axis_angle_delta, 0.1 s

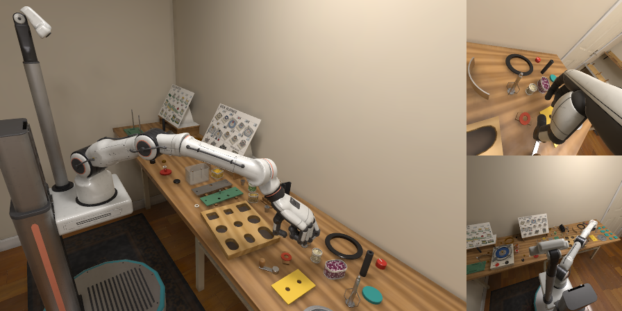R 578 -709 105, 1 -1 -100, 61 -79 1, 27, tips 23 33 154, 24 100 156, 9 62 105, -14 57 94, -31 56 85. Base. Camera -34 -1156 748, 54 73 -41, 82 -57 5

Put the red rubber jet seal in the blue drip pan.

position: 0.0 0.4 -3.7; rotation: -0.54 -0.75 -0.37 0.2; gripper: 2.7; thumb: 0.0 0.0 0.0; index: 0.0 0.0 0.0; middle: 0.0 0.0 -0.1; little: 0.1 0.0 0.0
base: 0.0 0.0 0.0
